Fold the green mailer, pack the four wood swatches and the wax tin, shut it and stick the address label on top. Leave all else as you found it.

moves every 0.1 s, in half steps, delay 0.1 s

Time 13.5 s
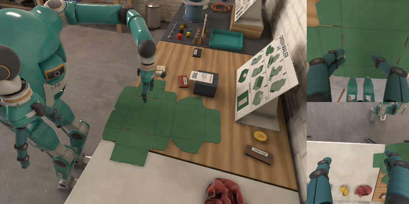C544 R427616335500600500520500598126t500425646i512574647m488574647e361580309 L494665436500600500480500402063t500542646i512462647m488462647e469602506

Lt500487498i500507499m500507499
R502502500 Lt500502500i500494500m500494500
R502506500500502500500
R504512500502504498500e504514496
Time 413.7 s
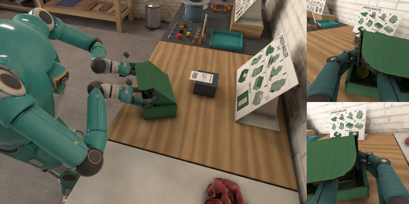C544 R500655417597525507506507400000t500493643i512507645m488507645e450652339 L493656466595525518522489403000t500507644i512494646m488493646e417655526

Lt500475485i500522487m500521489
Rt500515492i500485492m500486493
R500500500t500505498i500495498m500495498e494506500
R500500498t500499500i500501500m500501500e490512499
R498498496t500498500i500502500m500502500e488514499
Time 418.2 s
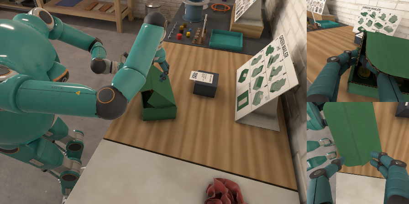C544 R499630425494599514599507490059t500461645i512538646m488538647e472598352 L493656466595525518522489403000t500508644i512495646m488492647e417655526

R497520550485474517500m500501500e503464582
R495524548487478513500e499474578
R495528544491484511500e495492570
R494524534493488508500
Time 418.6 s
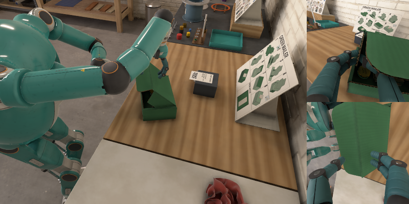C544 R498634435481598501598519506061t500460645i512538646m488539647e473591369 L493656466595526518522489403000t500508644i512495646m488492647e417655526

R494518524496492504500
R497510512498496502500
Li500518490m500525486
hold
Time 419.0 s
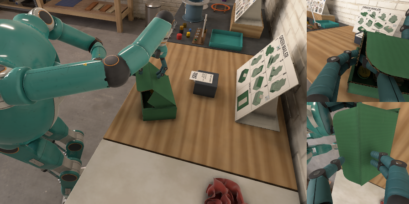C544 R497638439478597497597523510061t500460645i512538646m488539647e472592378 L493656466595525518522489403000t500508644i512495646m488492647e417655526

hold
R500506502t500501500m500499500
R500510504i500499500 Lt500481490i500514493m500519490
R498512502t500504500i500497500m500497500 Lt500493497i500505498m500507497
R498512500t500501500i500500501m500499500 Lt500501500i500499500m500499500
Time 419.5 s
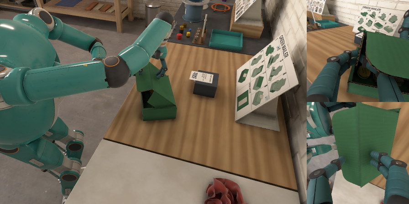C544 R497639439478597498597522510060t500461645i512538646m488538647e472593378 L493656466595525518522489403000t500508644i512495646m488492647e417655526

Rt500504500i500497500m500497500 L498500500t500502500i500498500m500498500e492508497
Rt500499500i500501500m500501500 L492500497t500500499i500500499m500501500e486518493
Rt500499500m500501500 L480498495t500500499i500499500m500500499e479528487
Ri500501500m500501500 L468494492t500503500i500497500m500497500e473534482
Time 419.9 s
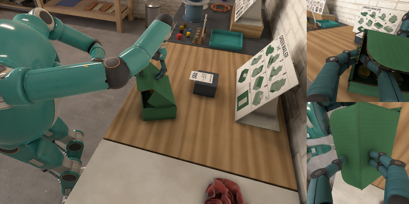C544 R497640439478597498597522510057t500463645i512537647m488537647e472594378 L492656466595526518522489403002t500510645i512493646m488489647e415657525

R500500500 L460488495t500511500i500488500m500490499e465536482
L459486507500498500500t500506501i500491500m500494499e459534487
L471488538500494500500t500504501i500493501e442534498
L485488569502492500500e427530511
